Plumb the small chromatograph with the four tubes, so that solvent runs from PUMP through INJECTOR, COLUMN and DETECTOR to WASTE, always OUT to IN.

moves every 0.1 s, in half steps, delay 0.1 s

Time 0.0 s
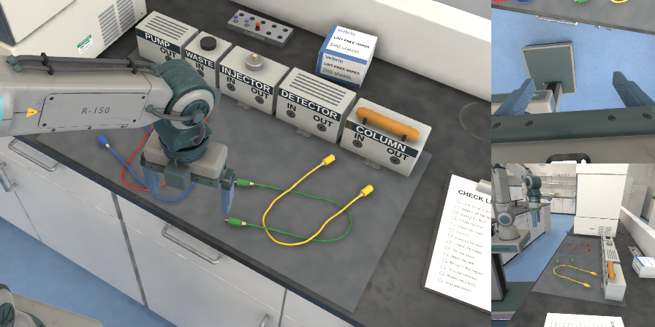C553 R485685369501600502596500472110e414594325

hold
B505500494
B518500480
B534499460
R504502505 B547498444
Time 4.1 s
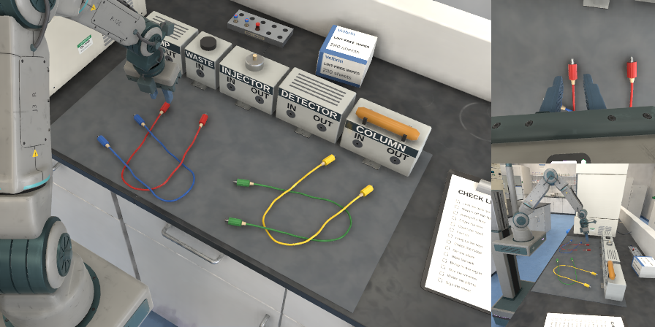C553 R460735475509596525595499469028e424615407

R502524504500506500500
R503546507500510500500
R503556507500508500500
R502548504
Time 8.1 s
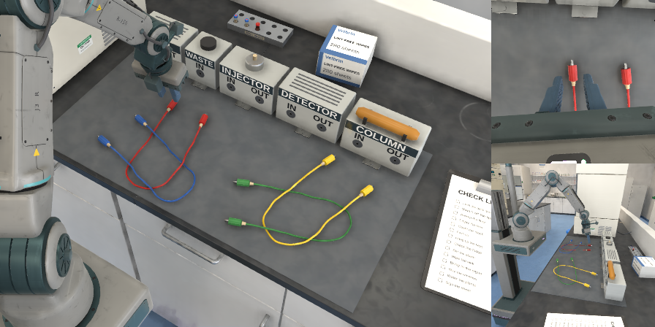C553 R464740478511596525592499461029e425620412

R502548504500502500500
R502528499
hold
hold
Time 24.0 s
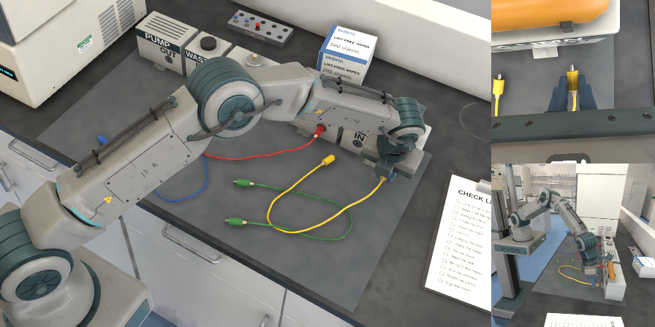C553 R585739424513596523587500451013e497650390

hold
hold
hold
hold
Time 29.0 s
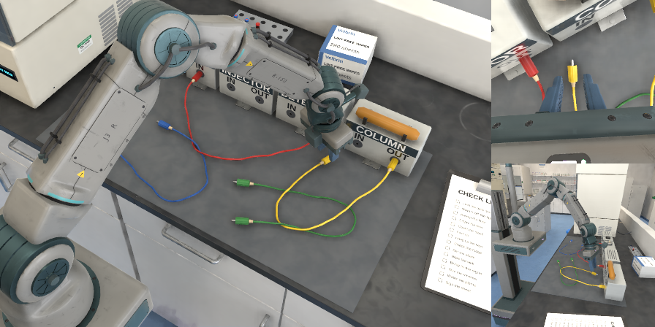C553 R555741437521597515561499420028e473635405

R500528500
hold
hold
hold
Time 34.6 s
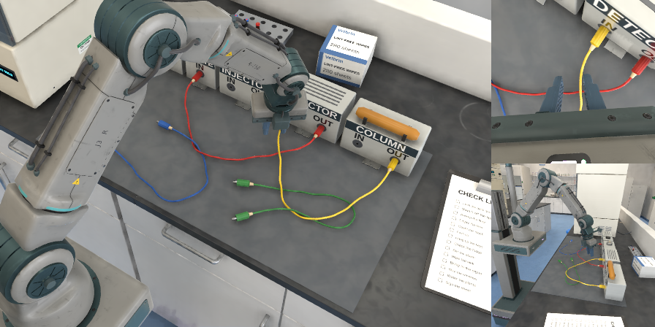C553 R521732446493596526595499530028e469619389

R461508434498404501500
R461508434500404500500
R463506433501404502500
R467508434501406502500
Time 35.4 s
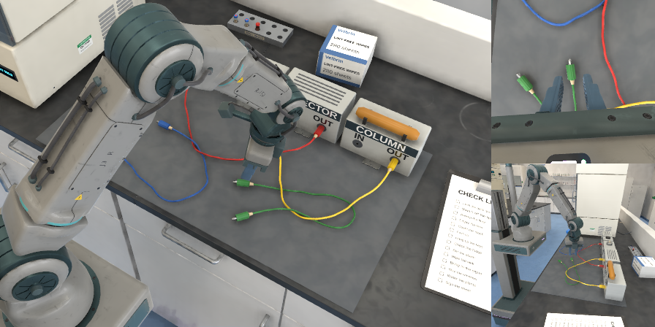C553 R505735424474596504512499599028e475616376

R500500500
hold
R500504500
R496524502
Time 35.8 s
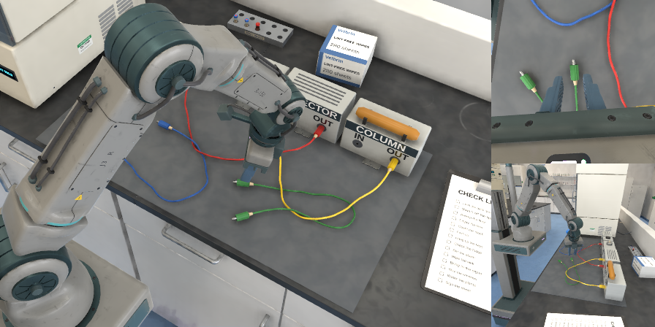C553 R505735424473596504512500599028e475616377

R493546505
R493554505
R497546503
R500526500
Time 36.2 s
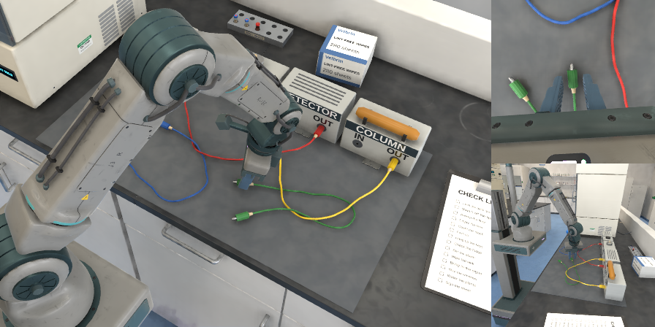C553 R504745425473596503512500599028e479621380

R502510499
hold
hold
R500498500500502500472
hold
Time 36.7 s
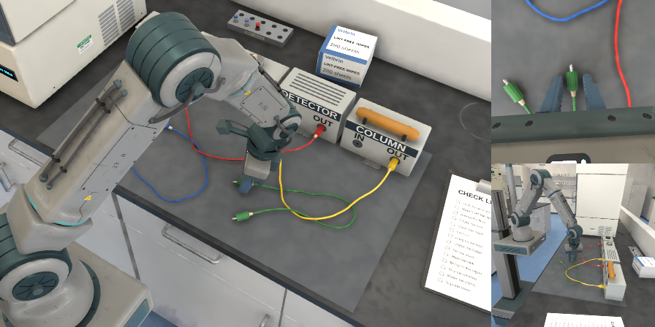C553 R505746425473596504512500599028e480621380

hold
hold
hold
hold
R500476500500510500500e481484497
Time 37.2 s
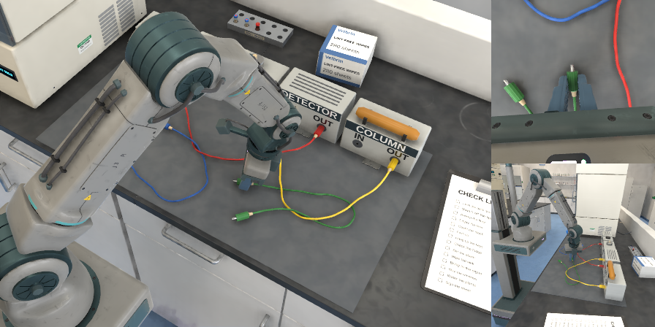C553 R505746425473596504513500599013e480621380

R503450503500526500500
R518440507500554500500
R540450511500576500500
R567468515500584500500
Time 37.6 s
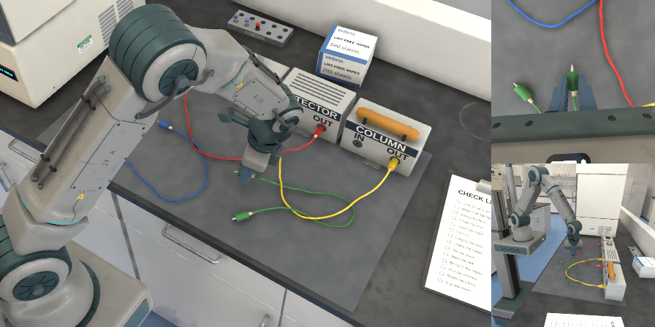C553 R508736425476596511540500592013e474616377

R585484516500582500500
R596494516500580500500
R598500515500580500500
R598502517501580497500
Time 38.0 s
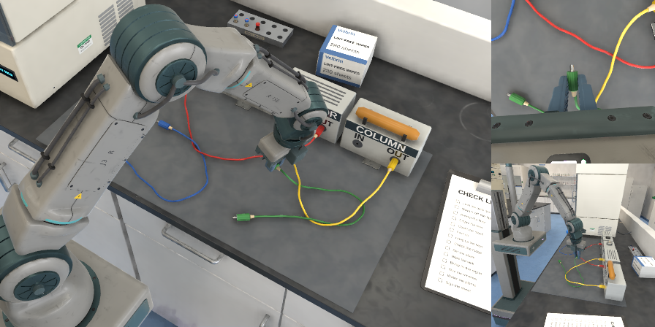C553 R528733428486596523585500553013e477619380

R598502517501580497500
R600500514499580498500
R597502513500582500500e513538545
R591508520500582500500
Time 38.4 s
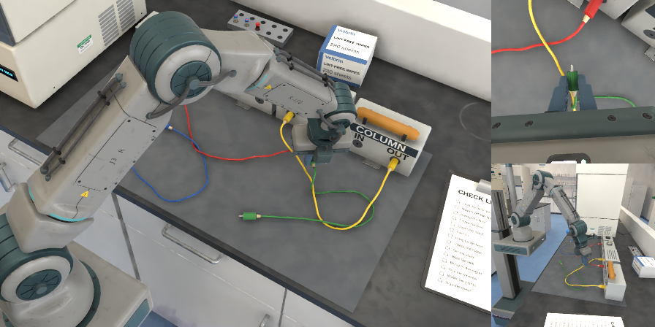C553 R549733430501596526600500497013e481627387

R583516526499578498500
R562524532499554498500
R541530535501526497500
R520520522501510497500
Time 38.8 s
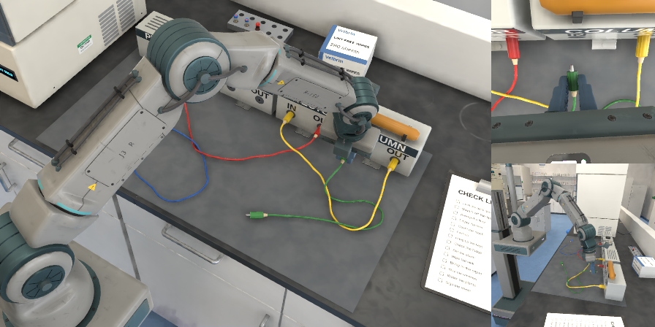C553 R565737434513597523588500452013e484638396

R506508508
R498498501500500500500
hold
hold
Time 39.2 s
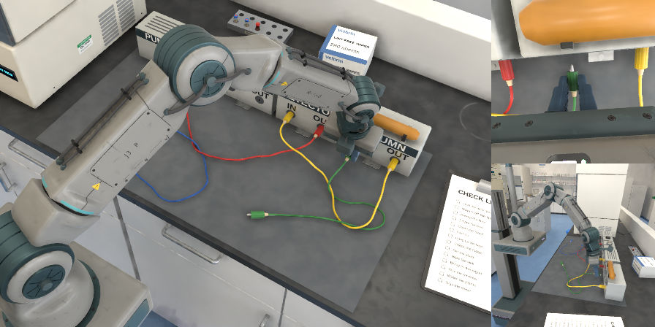C553 R566739436514596523587499450013e485639397

R508500508
R515502515
R517502519
R513500521
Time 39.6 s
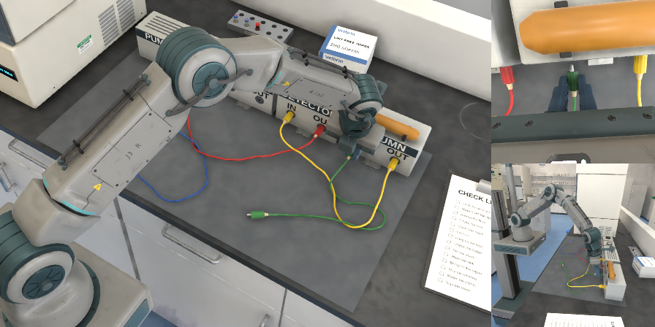C553 R568740438514596522587499450013e486642398

R510498519
R513500521
R512500519
hold
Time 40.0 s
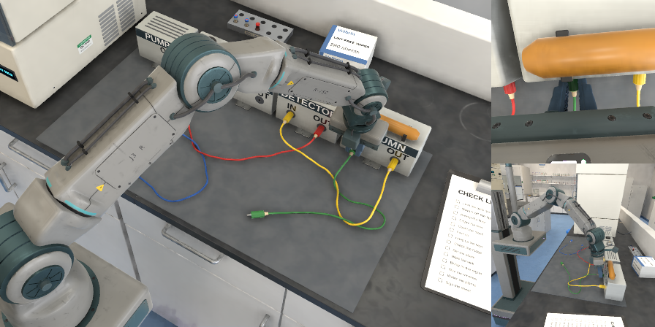C553 R570739441513597522587500450013e487645399

hold
R503502503
R498502496
R498500494
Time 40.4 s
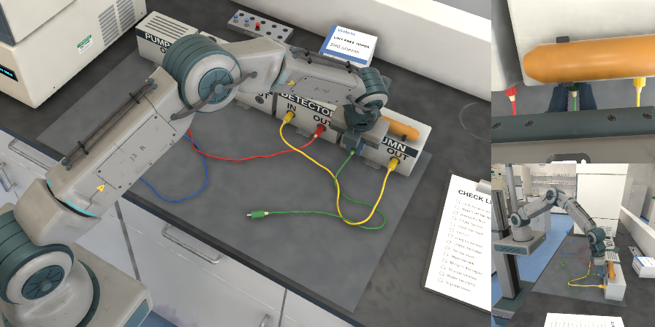C553 R570739441513597522587499450013e487644399

hold
hold
R498500494500500500515
hold
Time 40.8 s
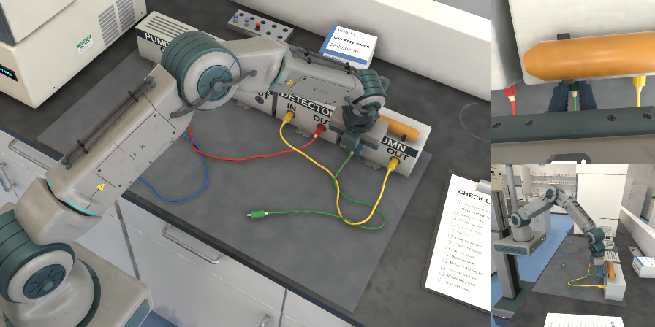C553 R570739441514596523587499450014e486643399

hold
hold
hold
R500500500
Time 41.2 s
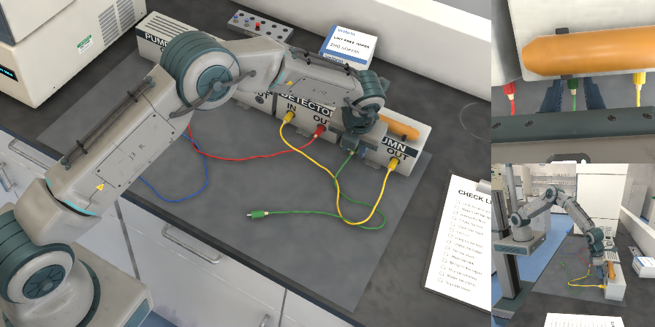C553 R569739440514596523587499450028e486643399

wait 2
R493478490500498500500
R486456478500492500500
R471452467500466500500
R458466462498438501500
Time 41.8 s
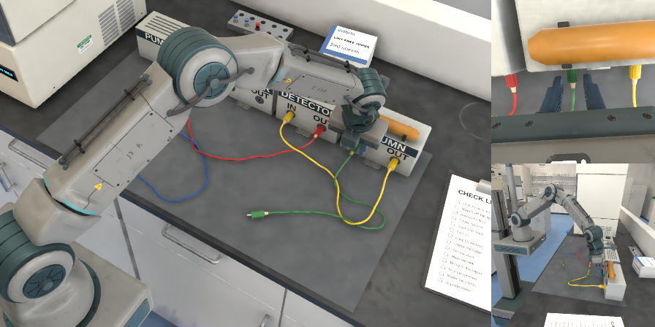C553 R567734437513596524589499454028e484636394

R444482461501422502500
R434496458501418502500e497462451
R431504456500416500500
R431508456498416501500
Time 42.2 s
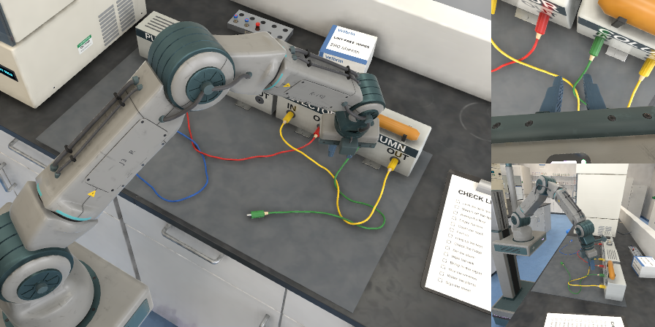C553 R555731430498596527600499509028e484628384

R433506455498416501500
R433506455500416500500
R433506455500416500500
R434506452501418502500
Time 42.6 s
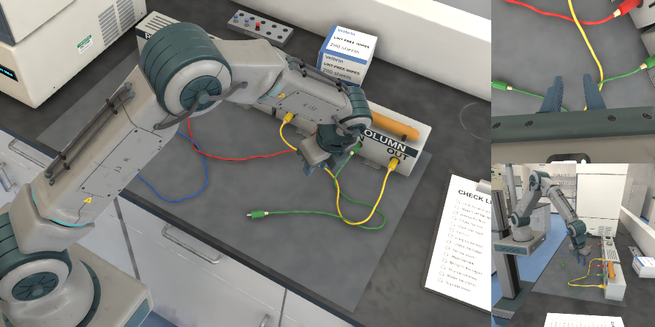C553 R540732422484596521576499565028e483623376

R436506451499418503500
R436506451498418501500
R436508451500418500500e481480486
R438508452500420500500
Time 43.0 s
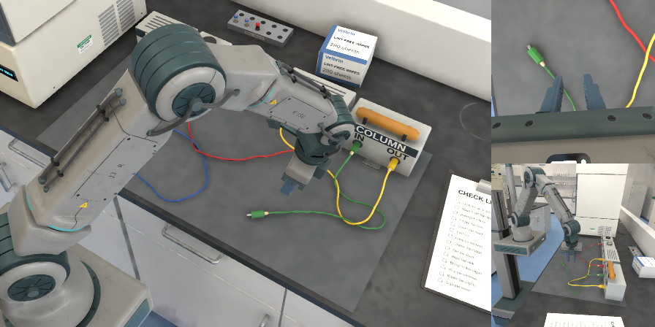C553 R524734412475596507526499597028e480618371

R448506459500434500500
R459504470500454500500
R475502482498476501500
hold
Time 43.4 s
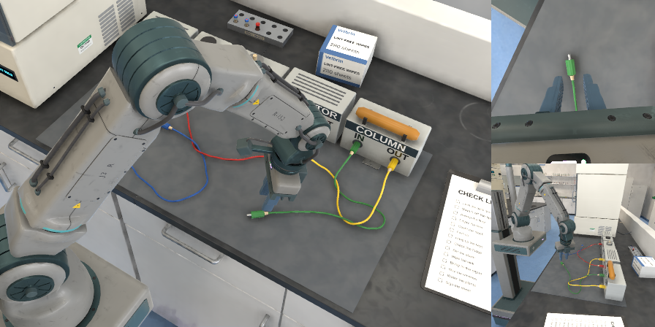C553 R513735404474597497484499599028e477615369

hold
hold
R498524501
R494548502500502500500
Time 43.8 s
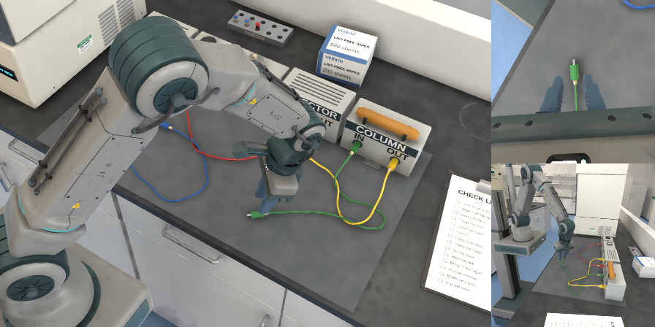C553 R512735404474596496482500598028e478616370

R494556501
R497548499
R500528500
hold
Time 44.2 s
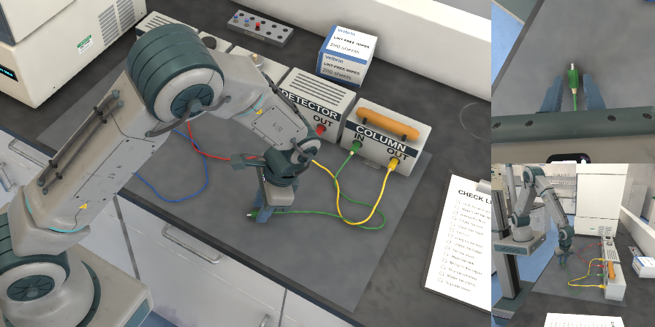C553 R511746404474596496483500599028e482621372

R500500500
hold
R500500500500500500472
hold
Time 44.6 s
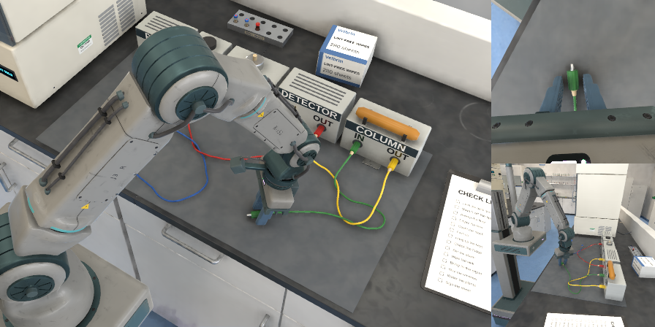C553 R511746404474596496483500599020e482620372

hold
hold
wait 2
R500474500500512500500
R500450504500528500500
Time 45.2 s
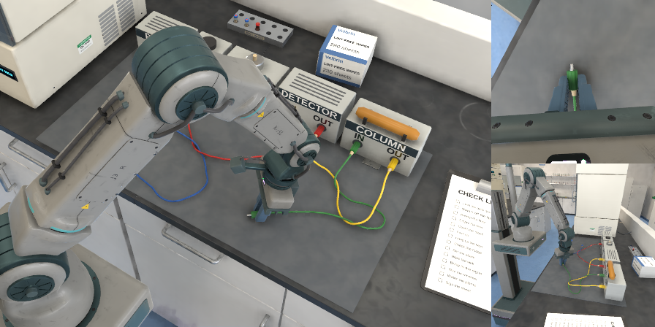C553 R511746404474596496484500599013e481619371

R496440521502554499500
R491448541501576502500
R492466567501584502500
R489482587500582500500
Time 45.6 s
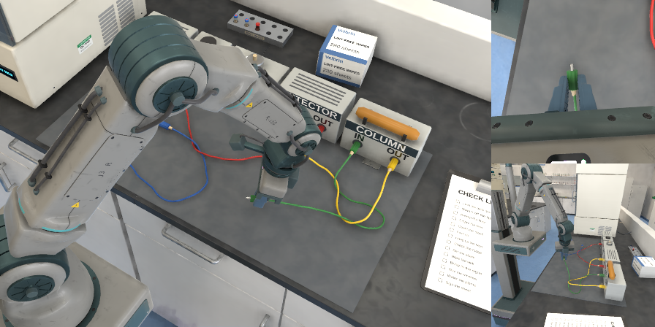C553 R512735410474596508527499596013e474614371

R489494596500580500500
R489498596500580500500e471500549
R487502592500580500500
R487502592500582500500
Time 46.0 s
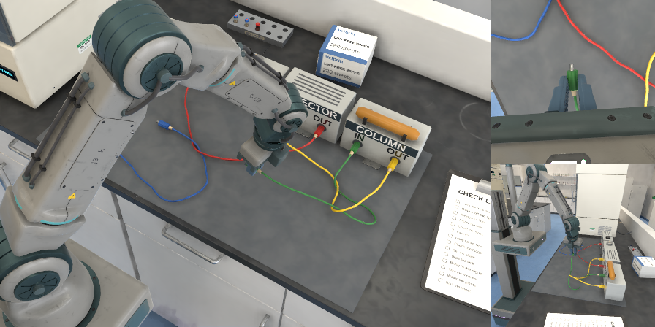C553 R511733430483596521576500565013e469614381

R489500592500582500500
R491498591500580500500
R488500590499580498500
R490502589499582498500
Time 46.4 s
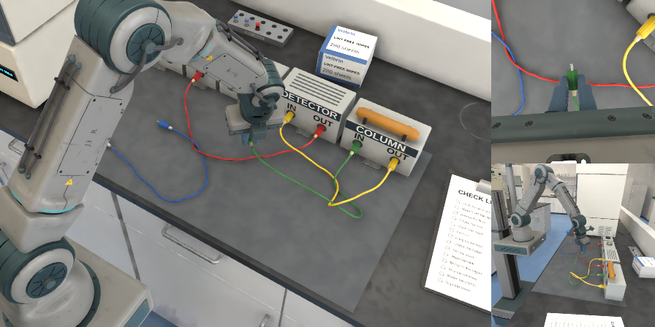C553 R510733448497596526599500511013e460616393

R496508587502582499500
R504516581502578499500
R511526567500554500500
R516528552500526500500
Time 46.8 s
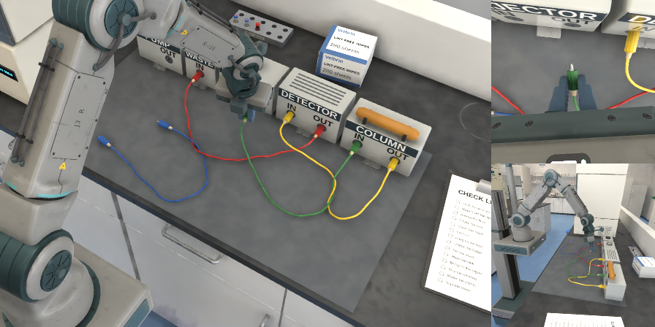C553 R510736464512596524590500456013e450623409

R514520527502510499500e497528529
hold
hold
hold
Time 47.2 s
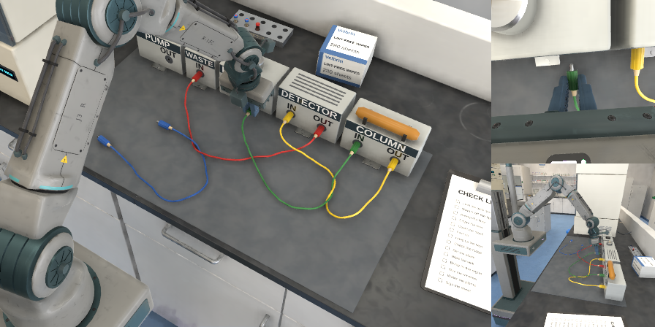C553 R512739469514596523587499450013e450627413

R508500508
R512498517
R515500520
R513500521
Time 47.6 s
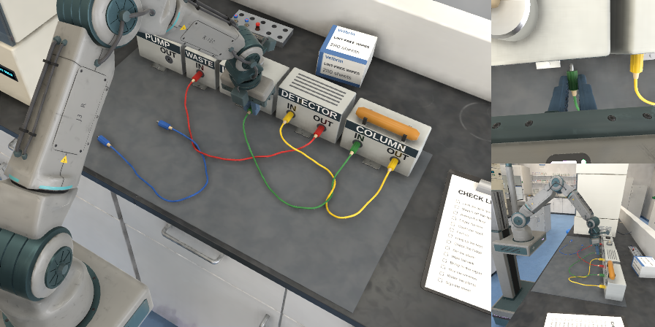C553 R513739471514596523587500450013e451629414

R512498519
R513500521
R512500519
hold
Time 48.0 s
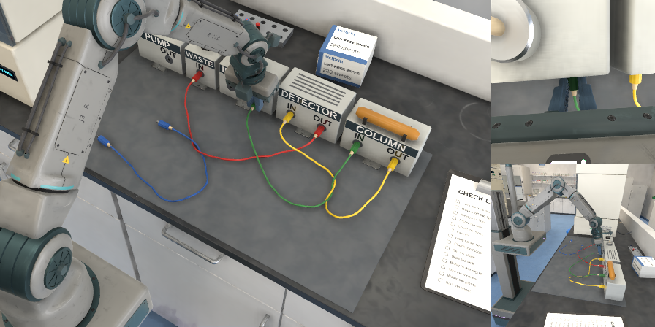C553 R515739473513597522587500450013e451631416

hold
R503500503
R499500498
R498500496
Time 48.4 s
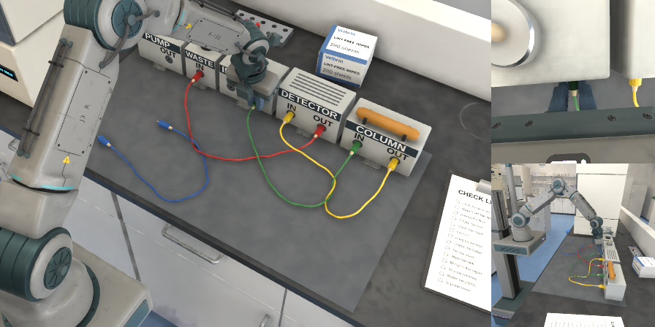C553 R515739473513596523587500450013e451630415

hold
hold
R498500496498500501515
hold
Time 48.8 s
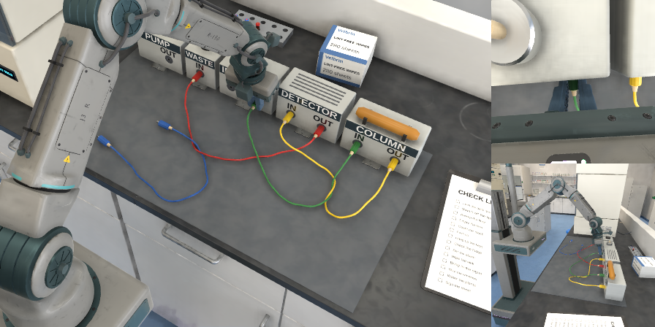C553 R515739473514596523587500450015e451630415

hold
hold
hold
hold
R493478490
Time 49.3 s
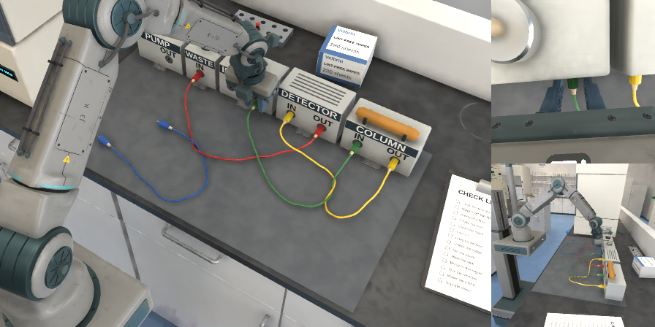C553 R515739473514596523587499450028e451630415

R483458481500494500500
R461452475500468500500
R441466475500438500500
R424484480500424500500
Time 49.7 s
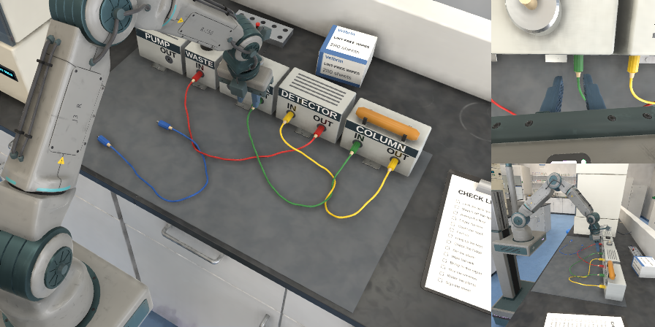C553 R507731469508596525596499471028e450621407

R413498485500422500500
R408508489500424500500
R409512486500424500500
R409512485498422501500
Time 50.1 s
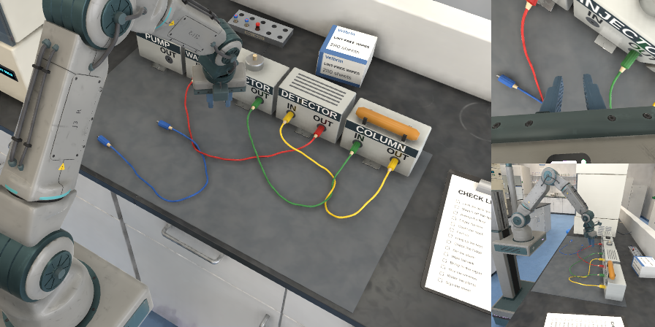C553 R488732468494596526596499527028e451616399

R411510486498422501500e500492489
R413510485501422502500e499494494
R415508484501426502500
R428506485500440500500
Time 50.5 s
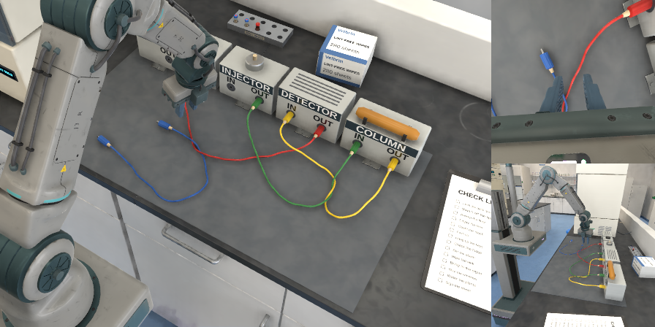C553 R468734466481596519567499574028e451614397

R446506490500458500500
R470504495498478501500
hold
hold
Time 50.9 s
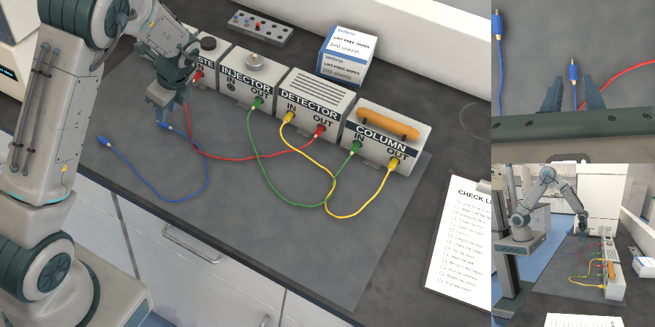C553 R460735465478596514551499586028e450614398

hold
R498524501
R494548502
R494556502
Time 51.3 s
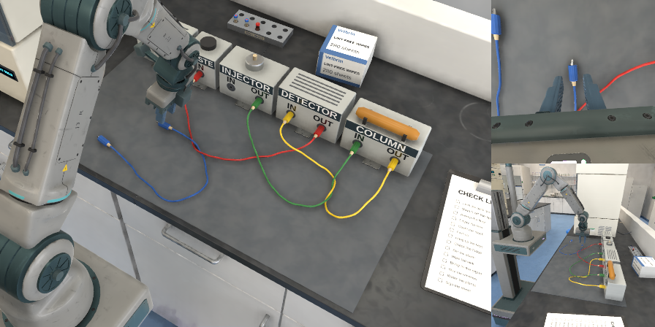C553 R460740465478596514551500586028e452616400

R496546502
R497528499
hold
hold
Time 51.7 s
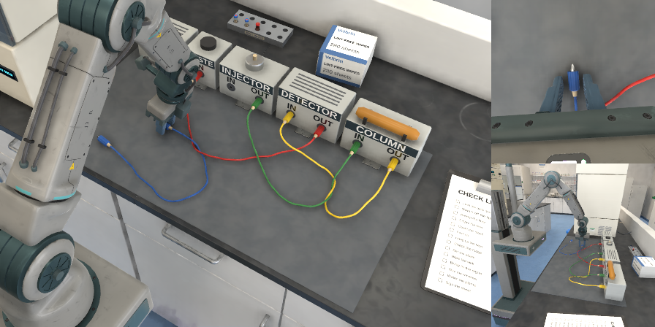C553 R459746465478596514551500586028e454620403

R502498499500500500472
hold
hold
hold
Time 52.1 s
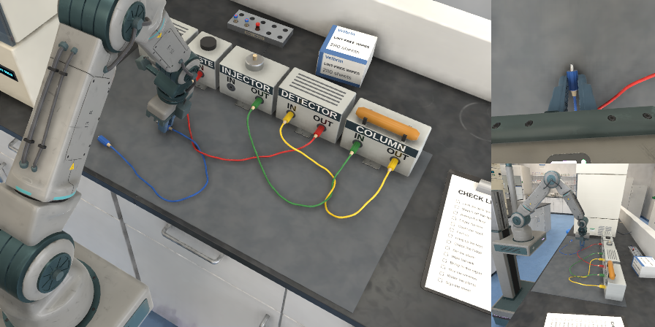C553 R459746465478596514551500586013e454620403

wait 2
R501476502500514500500
R506454504500532500500
R519448509502560499500
R535460516500582500500
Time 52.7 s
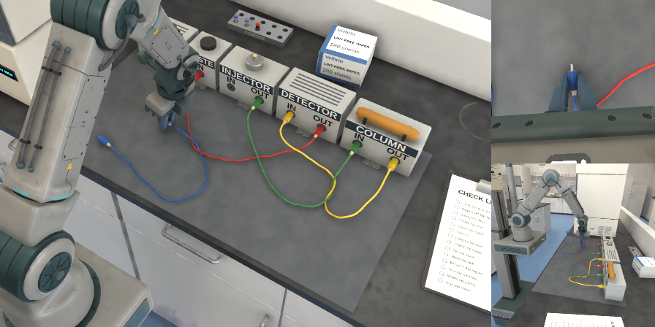C553 R461740465480596517564499576013e449615400

R554476525500592500500
R569488529500592500500
R578498530500592500500
R580502529500592500500e463524542
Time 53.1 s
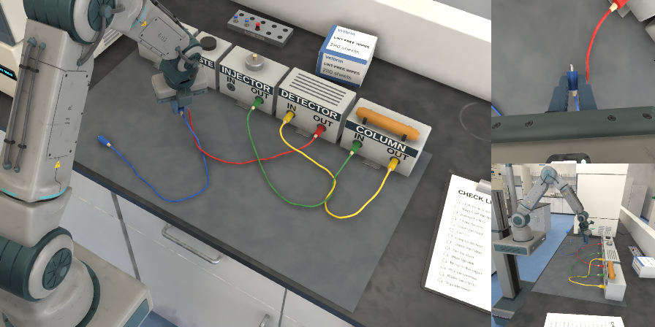C553 R474735469495596526598500521013e444615403

R576506531499592498500
R570508536499588498500
R559514540501562497500
R543520540502532499500
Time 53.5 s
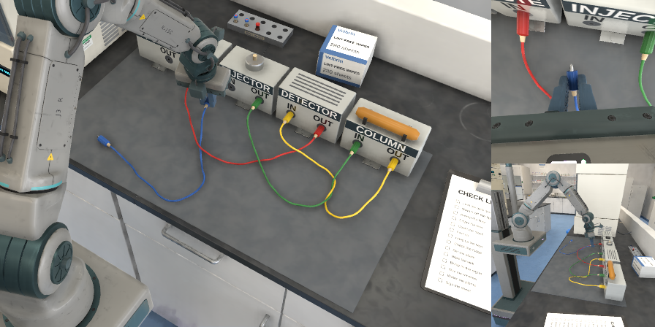C553 R490737474512597523591499458013e437624414

R524514527500512500500
hold
hold
R499500498
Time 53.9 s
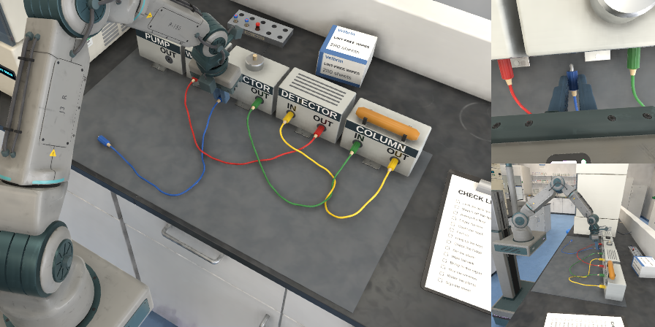C553 R494739479514596522587499450013e437627417

hold
R503500501
R508500509
R513500516
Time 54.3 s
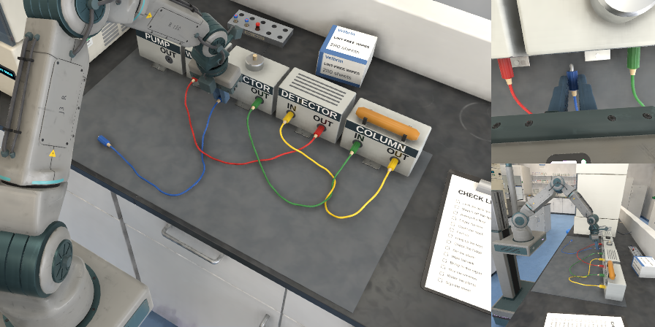C553 R495739479514597522587499450013e438628418

R512500517
R509498516
R509498516502500499500
R509502516
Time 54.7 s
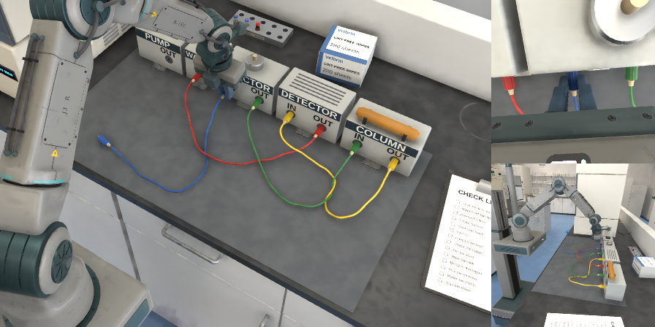C553 R497739482514597522587499450013e439630419

R512502519
R512502519
R511502515
hold
